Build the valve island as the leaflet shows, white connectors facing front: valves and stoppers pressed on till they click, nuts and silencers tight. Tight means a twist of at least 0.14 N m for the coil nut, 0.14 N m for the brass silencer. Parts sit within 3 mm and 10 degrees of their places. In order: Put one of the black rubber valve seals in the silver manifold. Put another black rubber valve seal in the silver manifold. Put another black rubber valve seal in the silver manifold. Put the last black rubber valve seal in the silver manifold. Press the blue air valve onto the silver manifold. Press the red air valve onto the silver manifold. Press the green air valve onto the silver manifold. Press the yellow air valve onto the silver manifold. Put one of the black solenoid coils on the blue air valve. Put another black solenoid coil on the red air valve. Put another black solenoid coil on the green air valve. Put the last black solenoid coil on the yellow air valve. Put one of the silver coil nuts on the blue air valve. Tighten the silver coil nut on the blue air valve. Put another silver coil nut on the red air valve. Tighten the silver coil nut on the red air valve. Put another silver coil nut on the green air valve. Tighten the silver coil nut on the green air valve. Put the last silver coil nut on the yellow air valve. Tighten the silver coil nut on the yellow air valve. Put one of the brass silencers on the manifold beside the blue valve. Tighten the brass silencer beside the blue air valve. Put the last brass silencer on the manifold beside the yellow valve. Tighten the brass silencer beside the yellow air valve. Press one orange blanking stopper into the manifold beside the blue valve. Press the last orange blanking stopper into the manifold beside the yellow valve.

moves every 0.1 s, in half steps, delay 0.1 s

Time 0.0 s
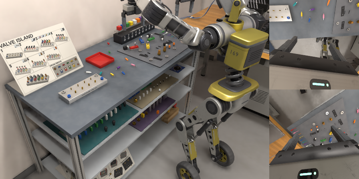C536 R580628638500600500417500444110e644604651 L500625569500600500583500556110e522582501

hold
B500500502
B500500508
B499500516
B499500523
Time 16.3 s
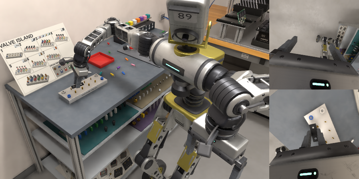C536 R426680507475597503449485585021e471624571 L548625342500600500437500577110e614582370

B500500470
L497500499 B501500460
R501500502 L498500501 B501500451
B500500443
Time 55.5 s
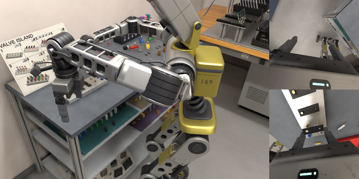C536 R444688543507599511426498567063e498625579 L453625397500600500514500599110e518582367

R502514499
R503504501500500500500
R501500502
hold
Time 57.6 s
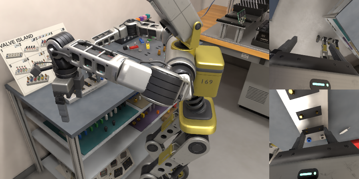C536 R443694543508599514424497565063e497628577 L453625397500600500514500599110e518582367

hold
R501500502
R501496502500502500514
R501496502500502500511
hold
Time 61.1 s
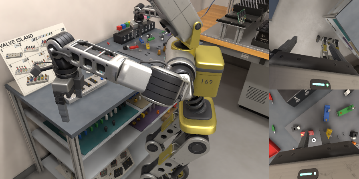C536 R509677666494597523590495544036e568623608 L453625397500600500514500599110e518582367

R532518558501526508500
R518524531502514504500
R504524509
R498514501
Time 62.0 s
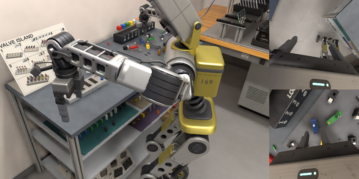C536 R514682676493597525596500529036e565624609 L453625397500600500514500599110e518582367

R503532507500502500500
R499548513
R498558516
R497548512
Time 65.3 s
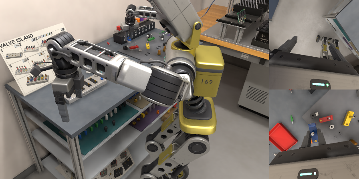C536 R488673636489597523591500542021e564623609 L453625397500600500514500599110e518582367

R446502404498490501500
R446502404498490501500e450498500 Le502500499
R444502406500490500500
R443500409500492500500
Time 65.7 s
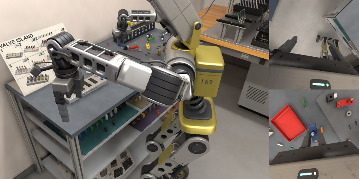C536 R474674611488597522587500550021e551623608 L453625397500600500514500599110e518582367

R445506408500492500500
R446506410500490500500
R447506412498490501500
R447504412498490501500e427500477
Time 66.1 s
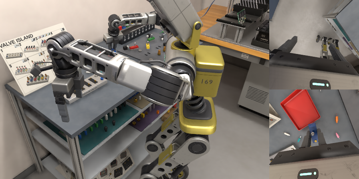C536 R462675591486597521583500555021e535625605 L453625397500600500514500599110e518582367

R446506410500490500500e425496471
R448506409501492502500
R448504409501492502500
R445504408500490500500
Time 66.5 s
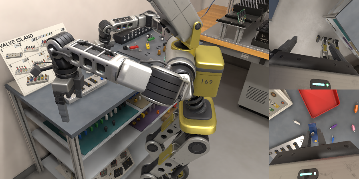C536 R451676571485597520579500561021e518625597 L453625397500600500514500599110e518582367

R444504406500490500500
R445504408499492503500
R445504408499490503500
R444504406500490500500
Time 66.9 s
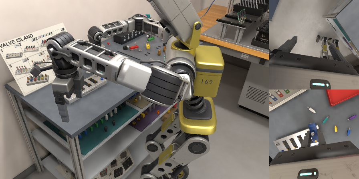C536 R440677553483597519575500566021e506626587 L453625397500600500514500599110e518582367

R442504405500490500500
R442504405501492502500
R444502406501492502500
R448504409501490502500
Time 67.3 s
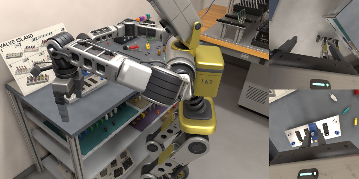C536 R427678529482597518570500571021e489626563 L453625397500600500514500599110e518582367

R458512427501492502500
R469522448501494502500
R484526474
R495524493
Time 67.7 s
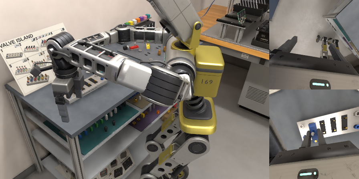C536 R419681515481597518567499575021e485627551 L453625397500600500514500599110e518582367

R499514503
hold
R500500500
hold
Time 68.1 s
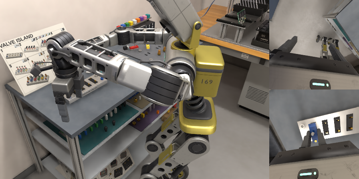C536 R418684514480596518566500575021e485629549 L453625397500600500514500599110e518582367

R500502500
R498512501
R498522501
R499522503
R501516502
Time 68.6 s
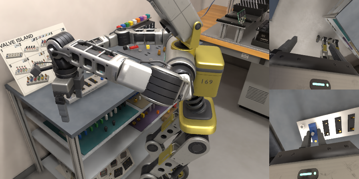C536 R418688514481597517566500575021e485631549 L453625397500600500514500599110e518582367

R500508500
hold
hold
R500506500
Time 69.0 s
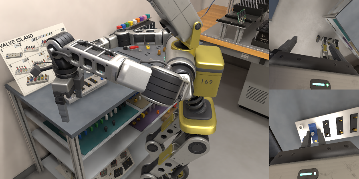C536 R418689515481597518566500575021e485632549 L453625397500600500514500599110e518582367

R499510503
R499512503
R498514501
hold
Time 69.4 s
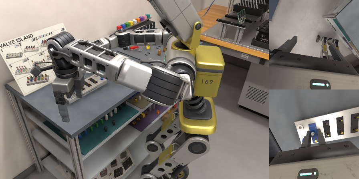C536 R418690515480597517566500575022e485632549 L453625397500600500514500599110e518582367

hold
hold
R498508501
R498502501
R498496501
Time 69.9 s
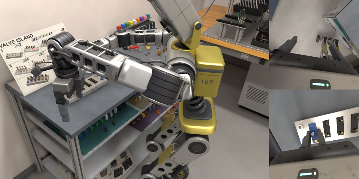C536 R418691515480597517566500575021e485632549 L453625397500600500514500599110e518582367

R498492501
R498490501501502502500
hold
hold
R500492500501500502514
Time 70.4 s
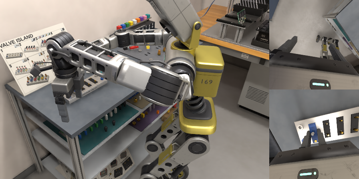C536 R418691515480597517566500575021e485632549 L453625397500600500514500599110e518582367

R500492500501500502509
hold
R502502499
hold
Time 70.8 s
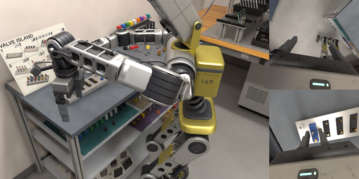C536 R418689515480596518567500575030e485631549 L453625397500600500514500599110e518582367

hold
hold
R500482500
R500456500
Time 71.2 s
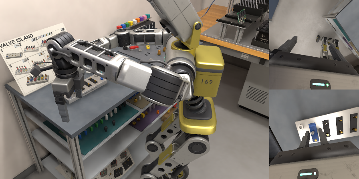C536 R418689515480596518566500575030e485632549 L453625397500600500514500599110e518582367

R496426502
R499412509499502498500
R519424533496512500500
R539448561492524501505
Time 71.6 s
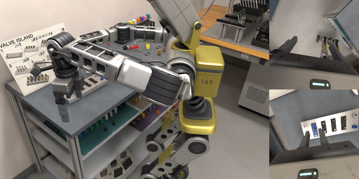C536 R419671518480597517569501572030e486623554 L453625396500600500514500599110e518582367

R551476583490532502500
R558500590490536502500
R559512592489538500500e552508595
R560514594491538499500
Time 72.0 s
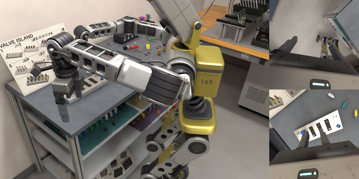C536 R429668534482597515583507555035e492623570 L453625397500600500514500599110e518582367

R561512591491538499500
R560506589489538500500
R558506588491538499500
R556508589491538499500
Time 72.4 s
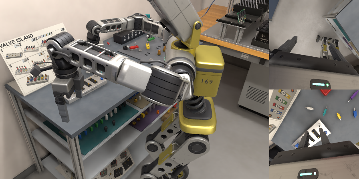C536 R442670555485598512595511528035e506625588 L453625397500600500514500599110e518582367

R554510590491538499500
R555510592493538499500
R555506592493536499500
R556504594493536499500
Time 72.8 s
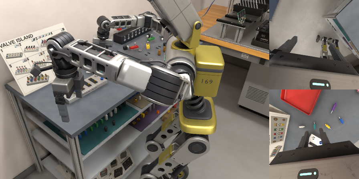C536 R454672575489599510599512498035e523626600 L453625397500600500514500599110e518582367

R556504594493538499500
R556506594493538499500
R557506591493536499500
R558506588495538498500
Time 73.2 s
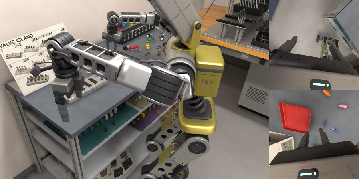C536 R466673596491599507595510470035e539626606 L453625397500600500514500599110e518582367

R557508591495538498500
R554508594495538498500
R555506592495538498500
R556506589495536498500
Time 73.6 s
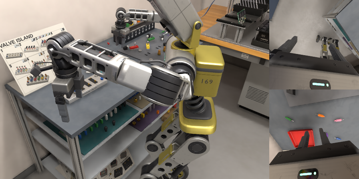C536 R478675616495600504582507443035e552625609 L453625397500600500514500599110e518582367

R558506588497536497500
R558506590497538497500
R557506591496538495500
R555506587496536495500
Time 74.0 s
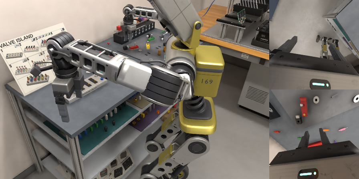C536 R491676637498600502562503422035e559624609 L453625397500600500514500599110e518582367

R543514571498530496500
R531522552499522498500
R514526527
R504524509502502499500
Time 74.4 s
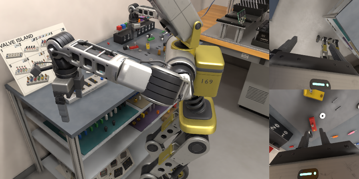C536 R499680651500600499545500411035e558625609 L453625397500600500514500599110e518582367

R500514500
hold
hold
hold
R500516500
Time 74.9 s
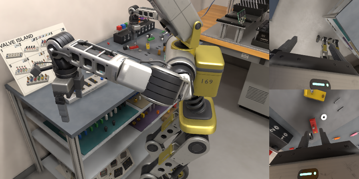C536 R499682651500600500545500411035e558625609 L453625397500600500514500599110e518582367

R502534499
R503548501
R503554501
R501546502
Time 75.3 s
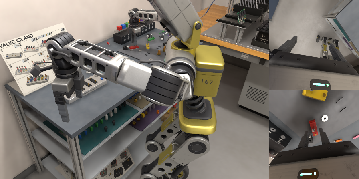C536 R500689651500600500545500411035e557626609 L453625397500600500514500599110e518582367

R501530502
R501514502
R500504500
hold
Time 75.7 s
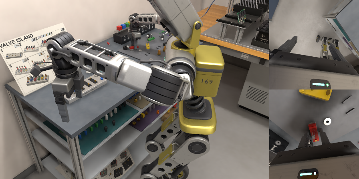C536 R500696651500600500545500411035e556627609 L453625397500600500514500599110e518582367

hold
R502500499500500500481
hold
R500500500
hold
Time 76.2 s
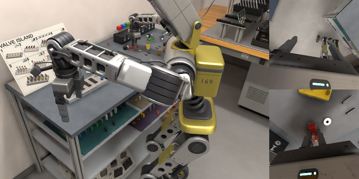C536 R500696651500600500545500411021e556627609 L453625397500600500514500599110e518582367

hold
R500500500500500500494
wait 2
R500482500
R498458501
R495430493500496500500
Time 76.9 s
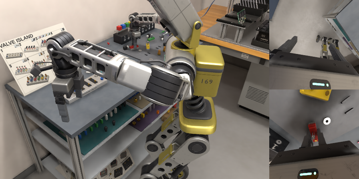C536 R500693651500600500545500411021e557627609 L453625397500600500514500599110e518582367

R489414479500490500500
R472434451500480500500
R457466425500468500500
R449486413499462498500
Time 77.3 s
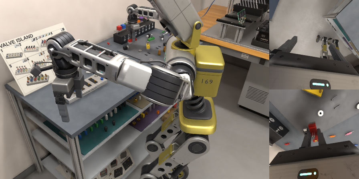C536 R494678641500600501558501419021e559624609 L453625397500600500514500599110e518582367

R446490410498460501500
R443492409498460501500
R443494409498460501500
R443494409500460500500
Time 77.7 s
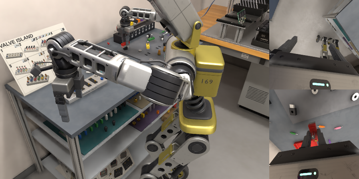C536 R482676621500600500580500440021e553626609 L453625397500600500514500599110e518581367

R445492408500460500500
R446490410500460500500
R449490411499460498500e444500491
R447490412498460501500e442500488
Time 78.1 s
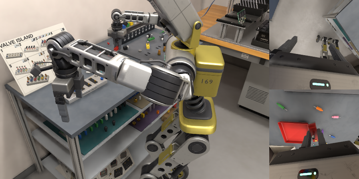C536 R471674601500600500595500468021e542627607 L453625397500600500514500599110e518582367

R444488411498462501500
R446492410500462500500
R444490411500460500500
R447490412500460500500
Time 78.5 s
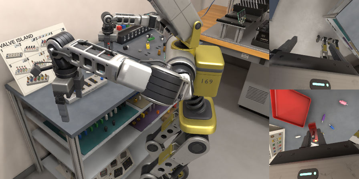C536 R460672583500600500600500494021e531628604 L453625397500600500514500599110e518581367

R447492412498460501500
R446492410498460501500
R445494408500460500500
R445492408501462502500
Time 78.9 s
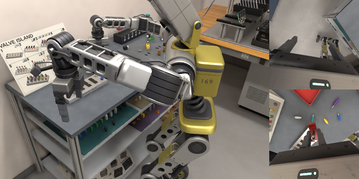C536 R449671563500600499597500525021e515629595 L453625397500600500514500599110e518581367

R446490410501462502500
R447490412500460500500
R449492411498460501500
R446492410499460503500
